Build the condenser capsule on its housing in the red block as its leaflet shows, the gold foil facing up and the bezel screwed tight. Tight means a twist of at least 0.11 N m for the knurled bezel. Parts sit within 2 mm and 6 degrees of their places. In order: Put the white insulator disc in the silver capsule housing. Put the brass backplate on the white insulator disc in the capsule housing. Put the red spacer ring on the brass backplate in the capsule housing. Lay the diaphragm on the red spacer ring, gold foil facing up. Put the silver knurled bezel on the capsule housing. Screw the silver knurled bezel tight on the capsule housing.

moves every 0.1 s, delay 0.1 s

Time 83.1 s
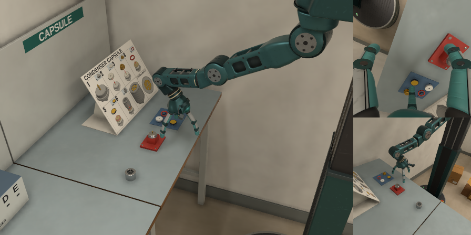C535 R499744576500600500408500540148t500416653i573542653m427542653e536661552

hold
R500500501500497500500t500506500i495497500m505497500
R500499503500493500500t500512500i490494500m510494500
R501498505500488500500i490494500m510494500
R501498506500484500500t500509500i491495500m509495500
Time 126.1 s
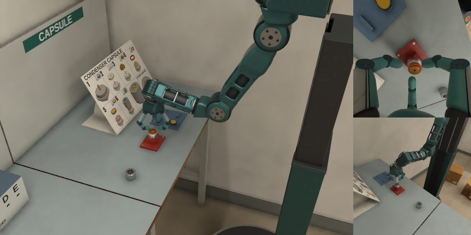C535 R474743577500600501503501400045t500469637i527515637m473515637e537691537

R522506539500494500500
R523509541500494500500
R522512539500495500500
R522516535500495500500
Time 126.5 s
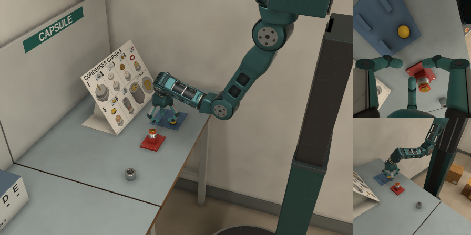C535 R484745593500600500511500401045t500469637i527516637m473515637e542692542

R518518528501495500500
R513519520501495501500
R508516512501495501500
R504511505500496500500
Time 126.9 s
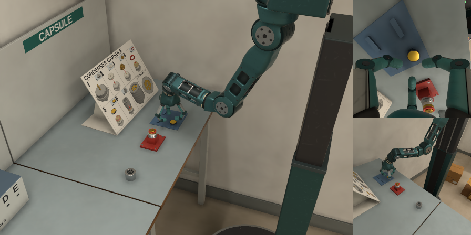C535 R490753604500600500518500402045t500469637i527516637m473515637e545693546

R501506501
hold
R500501500501500500500
hold
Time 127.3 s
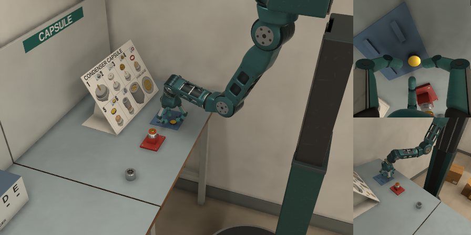C535 R491755605500600500521500402045t500469637i527516637m473515637e546693546

R500500500
R503501501
R507503501
R508506501500501500500
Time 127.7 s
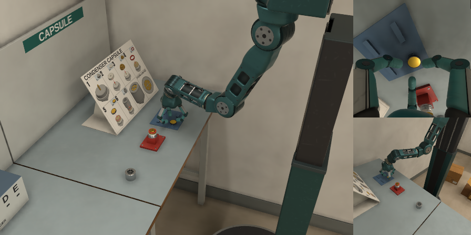C535 R492756605500600500521500402045t500469637i527516637m473515637e546693546

R505508500
R503509500500501500500
R501507500500501500500
R500504500
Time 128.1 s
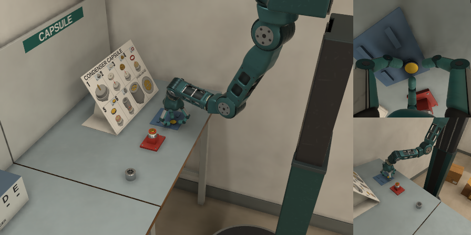C535 R494759605500600500520500402045t500469637i527516637m473515637e547693546

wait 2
R500500500
hold
Rt500503500i495497500m504497500
hold
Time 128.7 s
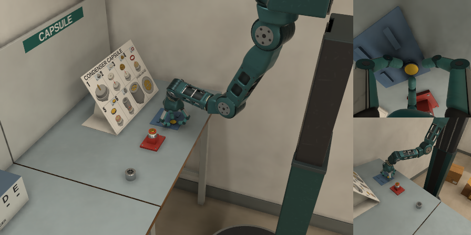C535 R494760605500600500519500402045t500469637i527515637m473515637e547693546

R500501501m504497500
Rt500505500i495497500m505497500
R500500500i495497500
Rt500504500m500500499
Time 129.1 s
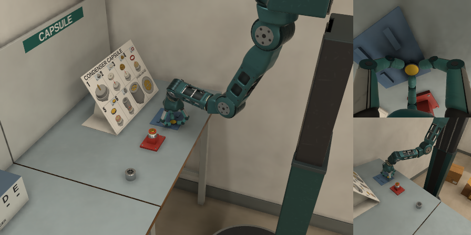C535 R494760605500600500519500402034t500474637i521512637m478513637e547693546

Rt500501500i495497500m500500499
Rt500500499i498499499m503498498
Rt500502498i497498498m506496498
Rt500501498i499499498m505497498
